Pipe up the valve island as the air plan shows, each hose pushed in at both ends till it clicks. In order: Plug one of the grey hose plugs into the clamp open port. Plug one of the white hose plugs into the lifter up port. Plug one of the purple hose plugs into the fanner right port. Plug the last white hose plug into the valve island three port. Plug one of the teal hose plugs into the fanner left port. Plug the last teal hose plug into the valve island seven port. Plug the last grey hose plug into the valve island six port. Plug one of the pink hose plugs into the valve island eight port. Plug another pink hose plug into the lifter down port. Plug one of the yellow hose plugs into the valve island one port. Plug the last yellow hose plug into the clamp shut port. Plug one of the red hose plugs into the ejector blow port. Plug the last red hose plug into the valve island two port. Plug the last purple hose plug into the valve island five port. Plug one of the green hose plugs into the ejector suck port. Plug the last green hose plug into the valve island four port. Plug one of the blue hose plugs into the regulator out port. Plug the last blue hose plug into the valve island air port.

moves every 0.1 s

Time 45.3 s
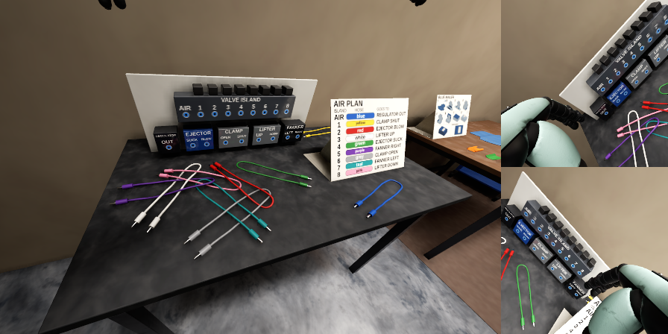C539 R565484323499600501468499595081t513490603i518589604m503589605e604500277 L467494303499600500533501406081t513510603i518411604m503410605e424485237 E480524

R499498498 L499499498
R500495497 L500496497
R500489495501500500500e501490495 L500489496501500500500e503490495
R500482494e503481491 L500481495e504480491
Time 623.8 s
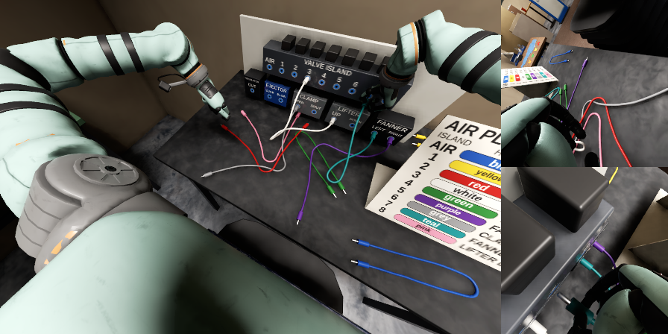C561 R583593356464581546571556457000t515531589i515550592m506538553e594535271 L473594350508598521423493564011t514477590i514444591m505464562e397538315 E530556

hold
hold
hold
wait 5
R501498499
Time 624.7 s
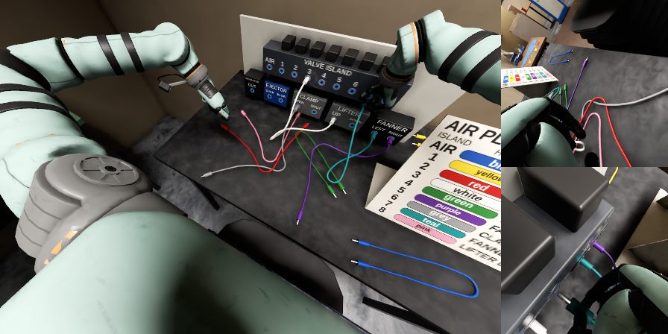C561 R583593356464581546571556457001t515531589i515550592m506538552e594535271 L473594350508598521423493564011t514477590i514444591m505464562e397538315 E530556

R501499500
R501499501
hold
R502498500
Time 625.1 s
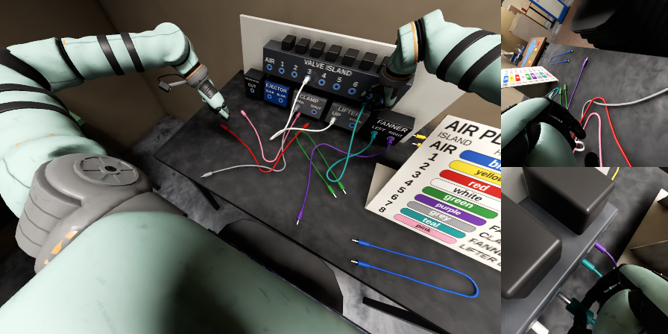C561 R584593357464581546571556457001t515531589i515550592m506538552e593535272 L473594350508598521423493564011t514477590i514444591m505464562e397538315 E530556

R502498500
R502498500
R502498500
R501498500
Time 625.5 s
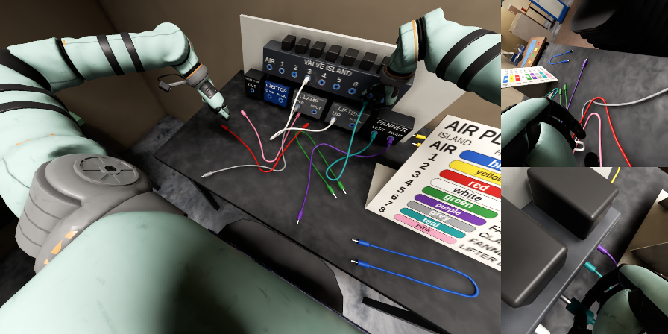C561 R585593358464581546571556457001t515531589i515550592m506538552e592536273 L473594350508598521423493564011t514477590i514444591m505464562e397538315 E530556

R501498500
R502498501
hold
R500499498
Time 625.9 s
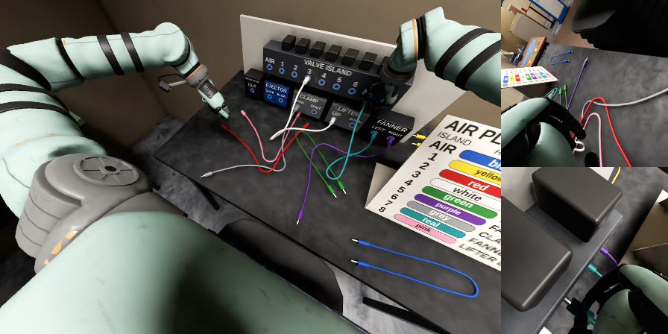C561 R585593358464581546571556457000t515531589i515550592m506538552e591536274 L473594350508598521423492564011t514477590i514444591m505464562e397538315 E530556

hold
R500499499
hold
hold
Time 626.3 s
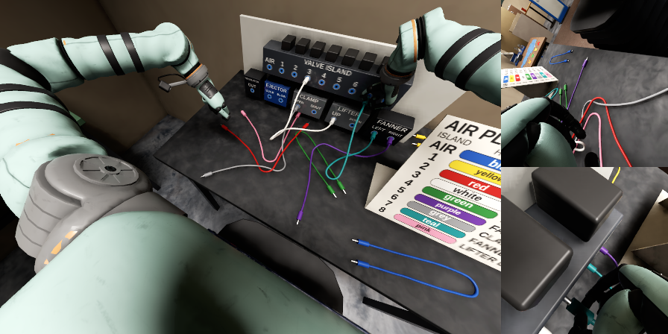C561 R585593358465581547571556457001t515531589i515550592m506538552e592536273 L473594350508598521423493564011t514477590i514444591m505464562e397538315 E530556

hold
hold
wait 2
R501498499
R501498500
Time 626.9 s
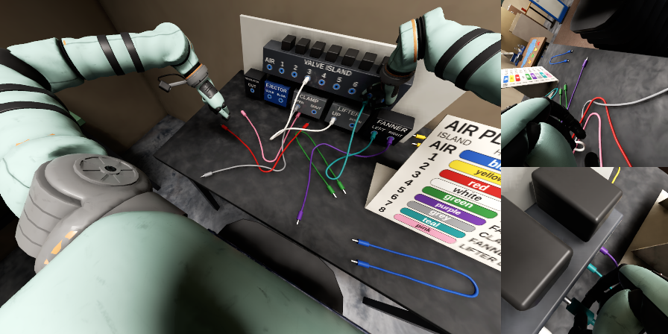C561 R585593358464581546571556457001t515531589i515550592m506538552e591536273 L473594350508598521423493564011t514477590i514444591m505464562e397538315 E530556

R502498501t503514493
hold
R502498501
R503498502
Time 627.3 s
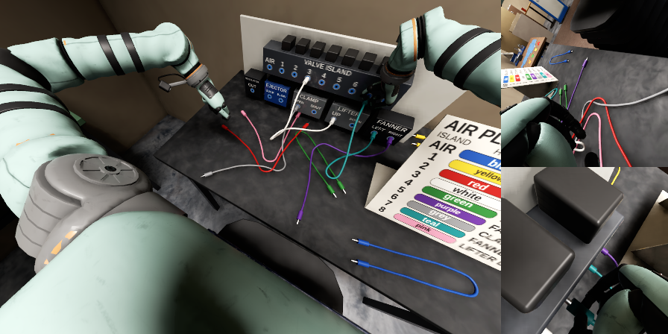C561 R585593359464581546571556457001t514531589i515550592m506538552e591536274 L473594350508597521423492564011t514477590i514444591m505464562e397538316 E530556

R503498502
R502499502
R502498502
hold
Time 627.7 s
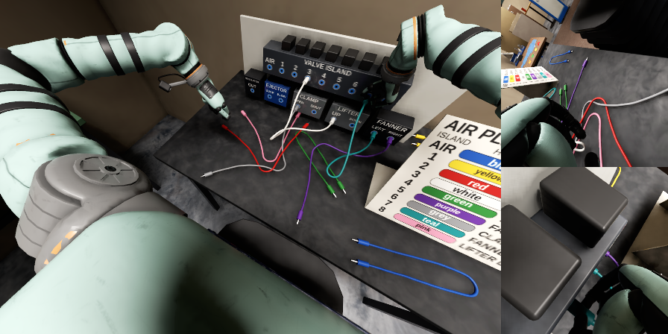C561 R586593360465581547571556457001t514531589i515550592m506538552e589537275 L473594350508597521423492564011t514477590i514444591m505464562e397538316 E530556

R503499502
R503499503
hold
hold
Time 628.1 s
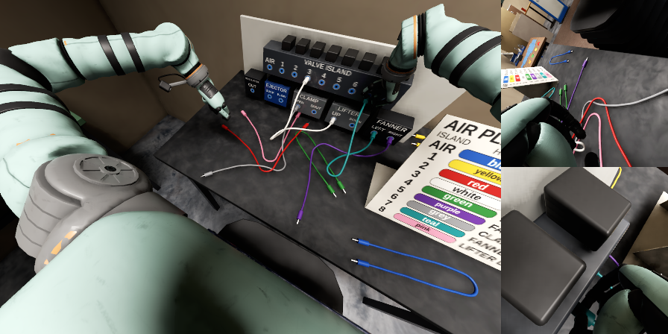C561 R586592361465581547571556457001t514531589i515550592m506538552e588537276 L473594350508597521423492564011t514477590i514444591m505464562e398538316 E530556

hold
hold
R502500502
R503500503
hold
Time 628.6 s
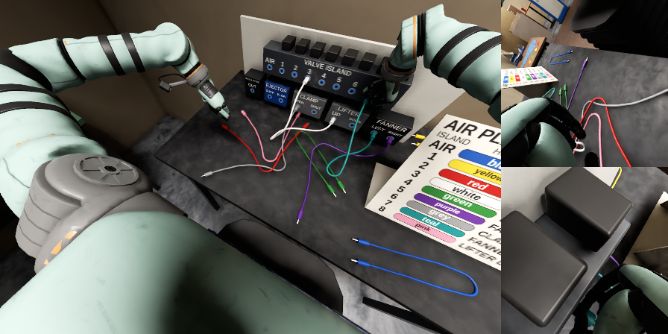C561 R587593361465581547571556457001t514531589i515550592m506538552e588537276 L473594351508597521423492564011t514477590i514444591m505464562e398538316 E530556

R502500503
R502499503
hold
R502500502
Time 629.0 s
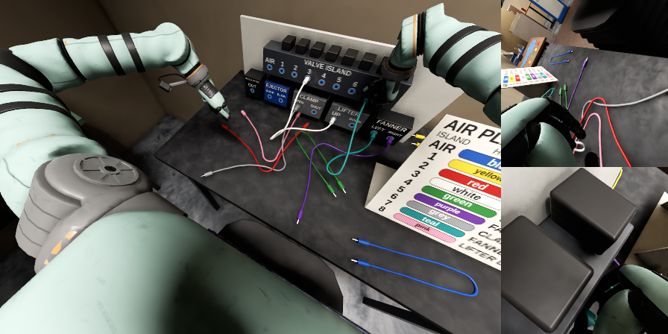C561 R587593362465581547571556457001t514531589i515550592m506538552e586538277 L473594350508597521423492564011t514477590i514444591m505464562e398538316 E530556

hold
hold
hold
R501500500
R500500499
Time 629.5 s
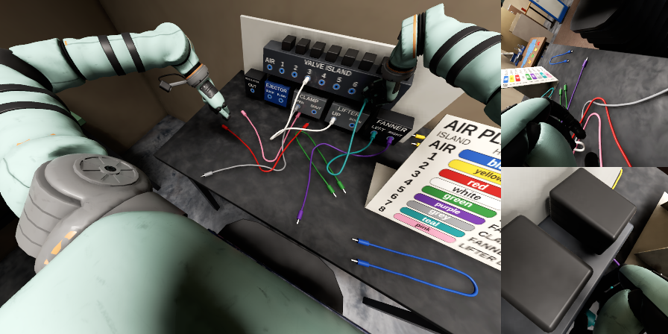C561 R587593362465581547571556457001t514531589i515550592m506538552e587538277 L473594350508598521423492564011t514477590i514444591m505464562e398538316 E530556

R499500497
R499500497
R499500497
R498500496
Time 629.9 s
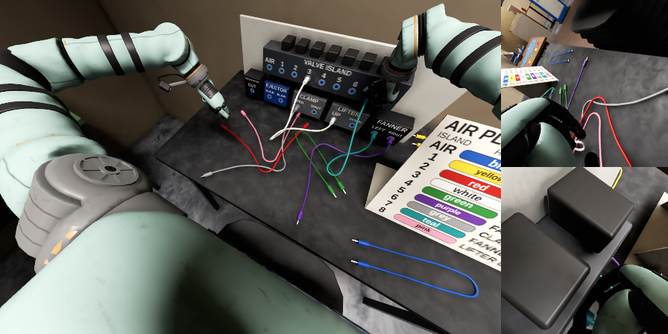C561 R586593360465581547571556457001t516530590i515550592m506538552e588537275 L473594350508598521423493564011t514477590i514444591m505464562e397538315 E530556

hold
hold
R499499497
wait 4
R498500496
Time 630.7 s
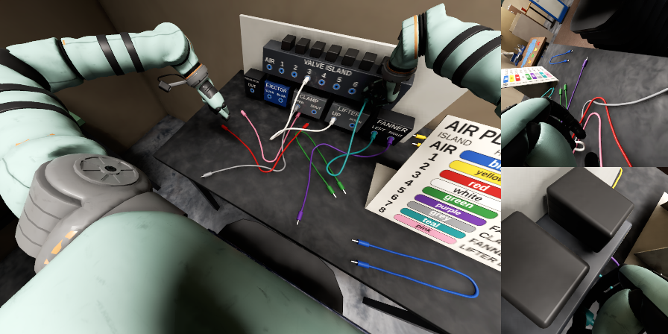C561 R586593360465581547571556457001t516530590i515550592m506538552e589536274 L473594350508598521423493564011t514477590i514444591m505464562e397538315 E530556

hold
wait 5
R500498497500500500500
hold
hold
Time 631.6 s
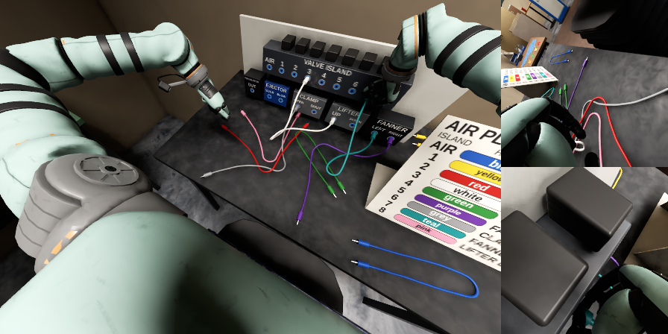C561 R586593360465581546571555457001t516530590i515550592m506538552e589536274 L473594350508598521423493564011t514477590i514444591m505464562e397538315 E530556

hold
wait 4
Rt501510495i502488492
Rt500503499i500496498
Rt500499500i499500500
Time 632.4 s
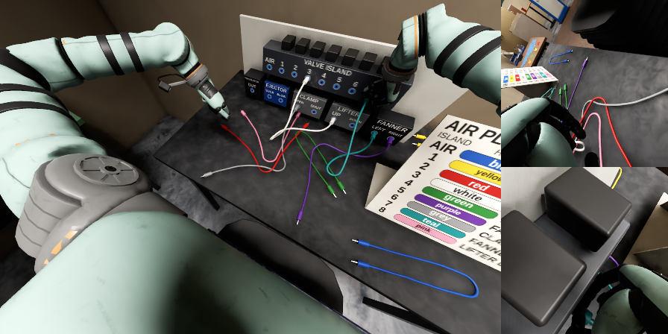C561 R586592360465581546571556457002t516530590i516550592m506538552e589536274 L473594350508598521423492564011t514477590i514444591m505464562e397538315 E530556

Rt500498500i499501500
Rt500498500i500502500
R500498498t500498500i500502500
Rt499494500i499507499m500499502
Rt498493500i498507499m500500505
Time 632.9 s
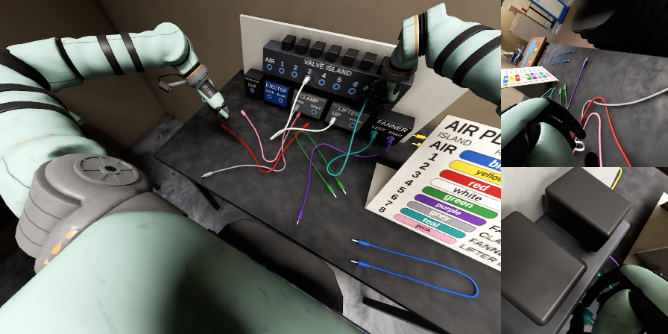C561 R586592360465581546571556457009t516525590i515555592m506537553e589536274 L473594350508598521423493564011t514477590i514444591m505464562e397538315 E530556

Rt498495500i498504499m500500505
Ri499501500m500500505
Rm500500505
Rm500499504
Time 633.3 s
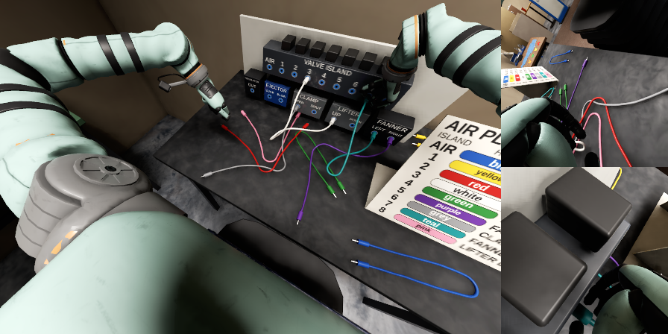C561 R586592360465581546571556457014t514521590i514558591m506537560e589536274 L473594350508598521423493564011t514477590i514444591m505464562e397538315 E530556

R500499498
hold
Rm500500501
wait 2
R500493490
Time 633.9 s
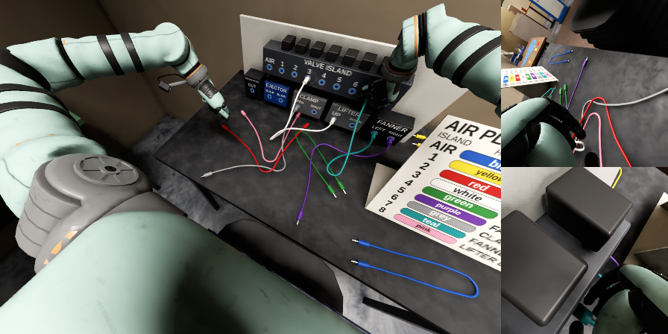C561 R586592360465581546571556457013t514521590i514558591m506536562e589536274 L473594350508598521423493564011t514477590i514444591m505464562e397538315 E530556

R500487482500500501500
R498481476
R495477473
R491475472498500500500
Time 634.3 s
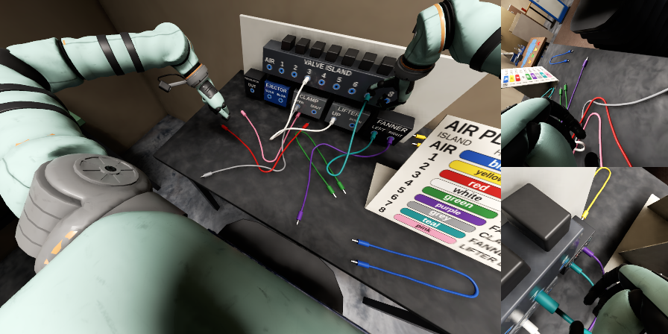C561 R584584350464581547571556457013t514521590i514558591m506536562e599529267 L473594350508598521423493564011t514477590i514444591m505464562e397538315 E530556

R488477472495501499500
R486477473490501498500
R484477474487501498500
R482478474485501497500
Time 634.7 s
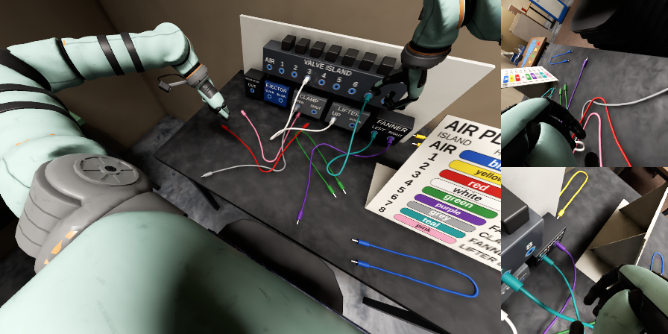C561 R578575338468588535572546448013t514521590i514558591m506536562e599519264 L473594350508598521423493564011t514477590i514444591m505464562e397538315 E530556

R482480473484502497500
R482482472485502497500
R482485471485502497500
R482490469485503498500
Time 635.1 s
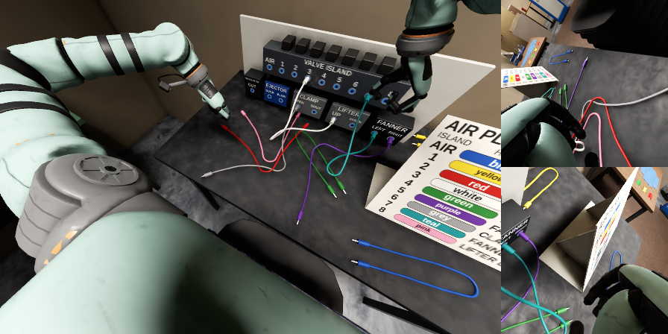C561 R570569325474595515572530437013t514521590i514558591m506536562e593510264 L473594350508598521423493564011t514477590i514444591m505464562e397538315 E530556

R483495468485505499500
R484499468487508501500
R484502467489509502500
R486505466489510502500
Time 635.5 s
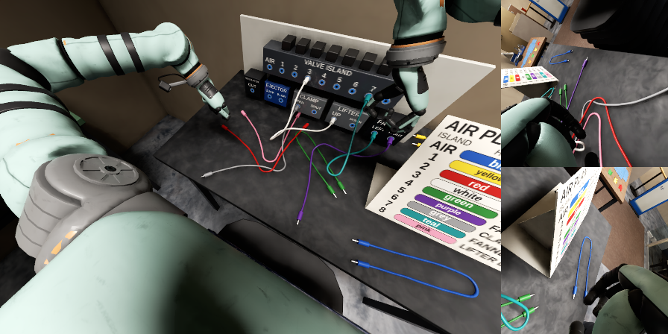C561 R564569312474596503565520426013t514521590i514558591m506536562e592508263 L473594350508598521423493564011t514477590i514444591m505464562e397538315 E530556

R488508466489510502500
R489509469491508502500
R491509474492507502500
R494508480494506502500e510514500
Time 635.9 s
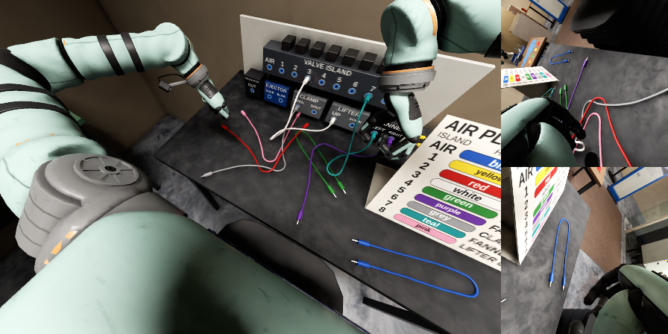C561 R559573298471595493553509416013t514521590i514558591m506536562e597511262 L473594350508598521423493564011t514477590i514444591m505464562e397538315 E530556

R496506485496504501500
R499503491497502501500
hold
hold
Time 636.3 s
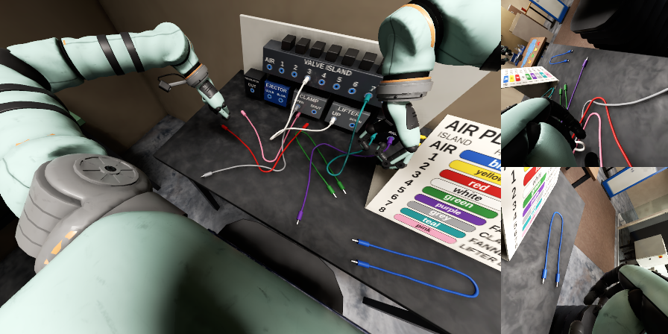C561 R558575296470595490550507414013t514521590i514558591m506536562e599514262 L473594350508598521423493564011t514477590i514444591m505464562e397538315 E530556

hold
B500503500
B500511500
B501522500
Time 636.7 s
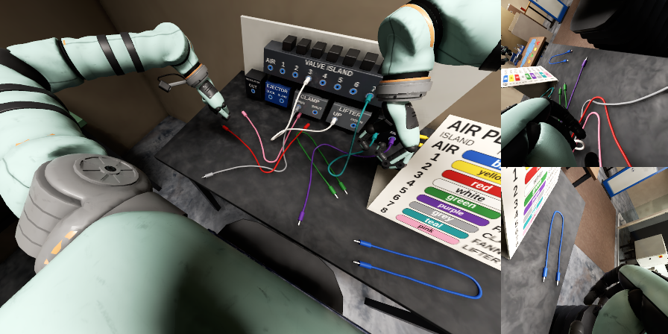C561 R557575296469595490550507414013t514521590i514558591m506536562e598514263 L473594350507598521423492564011t514477590i514444591m505464562e396538316 E530556

B501534500
B501544500
B501552500
B501558500
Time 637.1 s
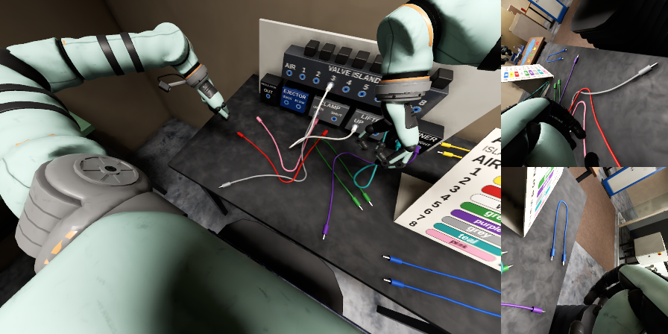C561 R557575296470595490550507414013t514521590i514558591m506536562e602514260 L473594350508598521423492564011t514477590i514444591m505464562e399538313 E530556

R499499499 B501561500
B502562500
B502561500
B501557500
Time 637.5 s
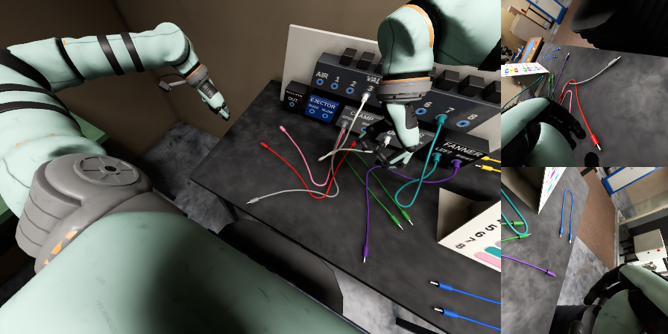C561 R558575296470595490550507414013t514521590i514558591m506536562e600514262 L473594350508598521423493564011t514477590i514444591m505464562e397538315 E530556

B501551500
B501543500
B501533500
B501522500
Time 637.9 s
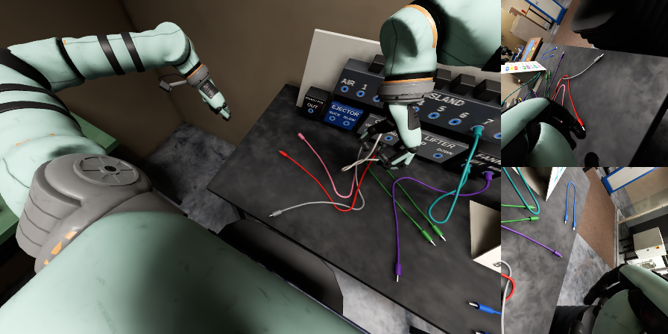C561 R559575295470595490550507414013t514521590i514558591m506536562e603514260 L474594349508598521423493564011t514477590i514444591m505464562e400538314 E530556

B500510500
hold
hold
hold
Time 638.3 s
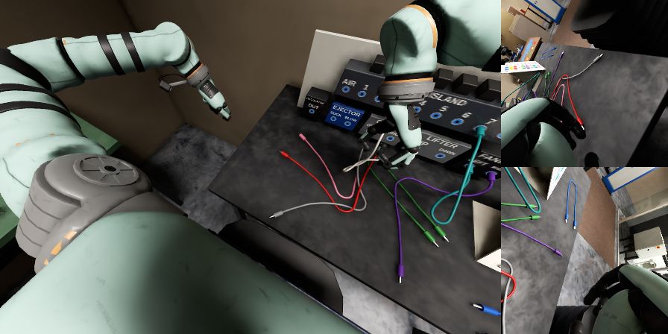C561 R558575296470595490550507414013t514521590i514558591m506536562e599514262 L473594350507597521423492564011t514477590i514444591m505464562e397538316 E530556

hold
hold
hold
hold
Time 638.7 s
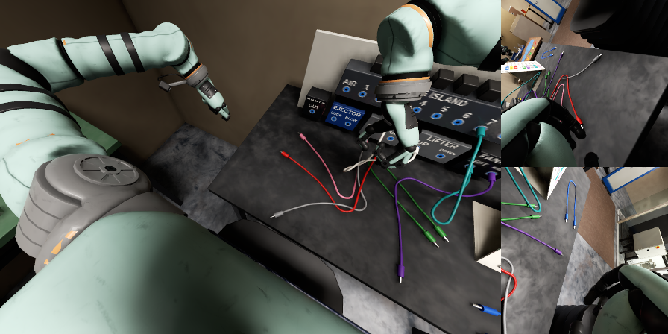C561 R558575296470595490550507414013t514521590i514558591m506536562e600514262 L473594350508598521423493564011t514477590i514444591m505464562e398538315 E530556

hold
hold
hold
E486498
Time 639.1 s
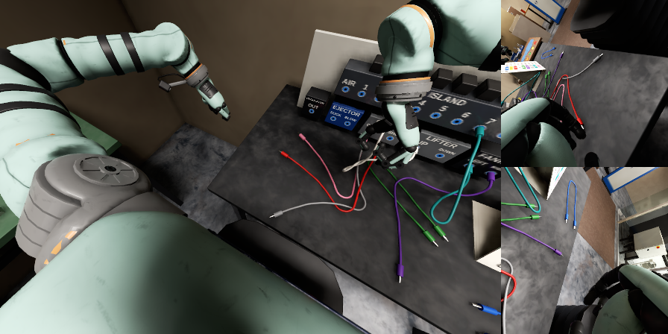C561 R557575296470595490551507414013t514521590i514558591m506536562e599514262 L473594350508598521423492563011t514477590i514444591m505464562e397538315 E530556

E459494
E427490
E406488
E405488
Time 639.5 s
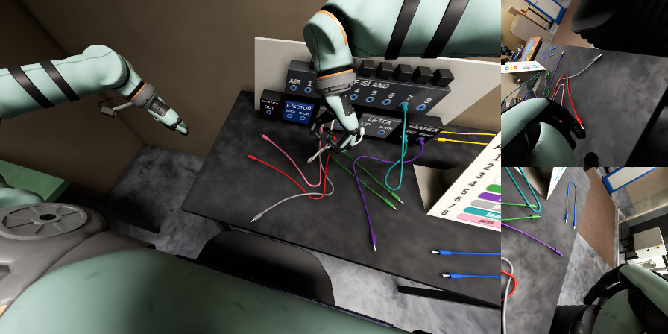C559 R535575309474595481575507434013t514521590i514558591m506536562e585515290 L438594335501598522407493537011t514477590i514444591m505464562e376538278 E512554

E425490
E456494
hold
hold
